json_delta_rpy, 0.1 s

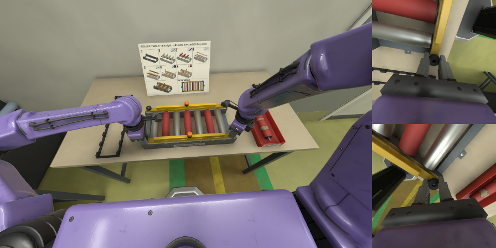R 381 -244 101, 0 0 -100, 74 -67 0, 25. L 379 167 102, 0 0 -100, -100 -2 0, 25. Base. Head -4 57. Camera 119 -5 613, 54 -3 -84, -6 -100 0

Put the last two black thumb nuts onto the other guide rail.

{"right": {"rotation": {"roll": -0.1, "pitch": 0.1, "yaw": -0.1}, "grip": 0.37}, "left": {"grip": 0.43}}
